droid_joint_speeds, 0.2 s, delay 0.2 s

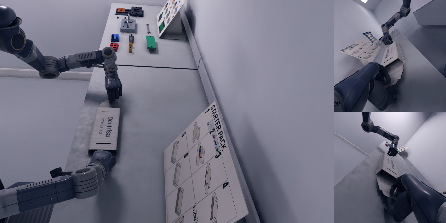R joints 66 59 -89 86 112 -65 -74, 461 -163 854, 6 32 -94, 16 93 33, 4, tips 17 33 107, 18 60 108, 6 44 74, -10 40 66, -21 39 59. L joints 65 43 -60 79 93 -92 -77, 457 236 854, 6 -32 -95, -17 93 -32, 5, tips 17 -32 107, 18 -60 107, 6 -43 74, -10 -40 66, -22 -39 60. Torso joints 542. Base. Camera 571 -805 1634, 12 78 -61, 99 -7 10

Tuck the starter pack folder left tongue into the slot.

[-0.05, 0.08, -0.03, 0.05, -0.10, 0.03, 0.13, 0.96, 0.000, 0.000, 0.000, 0.000, 0.000, 0.000, 0.000, 0.000, 0.000, 0.000, 0.000, 0.000, 0.000, 0.000, 0.000, -0.01, 0.04, -0.04, 0.08, -0.11, 0.01, 0.10, 0.96, -0.001, -0.005, -0.003, 0.000, 0.000, 0.000, 0.000, 0.000, 0.000, 0.000, 0.000, 0.000, 0.000, 0.000, 0.000, 0.000, 0.000, 0.000, 0.00]
